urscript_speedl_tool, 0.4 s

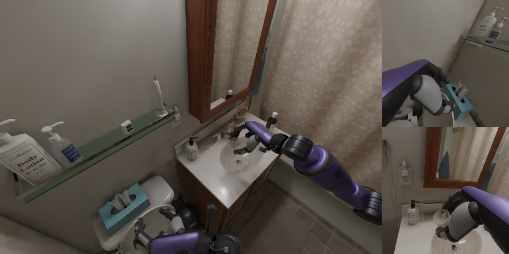R 233 749 624, -47 86 20, -6 -25 97, 57, tips 27 36 218, 42 118 219, 10 119 219, -17 75 98, -39 74 89. L -182 788 250, -55 48 69, 81 11 58, 70, tips 27 -34 218, 42 -130 220, 11 -130 219, -17 -70 116, -37 -68 104. Camera 1003, -2 70 71, 100 2 0

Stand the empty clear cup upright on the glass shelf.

speedl(in_tool([0.244, -0.118, -0.035, 0.22, 0.61, 0.38]), a=5) # right
rq_move(192) # right
set_thumb([0.000, 0.000, 0.000]) # right
set_index([0.000, 0.000, 0.000]) # right
set_middle([0.000, 0.000, 0.000]) # right
set_ring([0.000, 0.000, 0.000]) # right
set_little([0.000, 0.000, 0.000]) # right
speedl(in_tool([0.000, 0.000, 0.000, 0.00, 0.00, 0.00]), a=5) # left
rq_move(149) # left
set_thumb([0.000, 0.000, 0.000]) # left
set_index([0.000, 0.000, 0.000]) # left
set_middle([0.000, 0.000, 0.000]) # left
set_ring([0.000, 0.000, 0.000]) # left
set_little([0.000, 0.000, 0.000]) # left
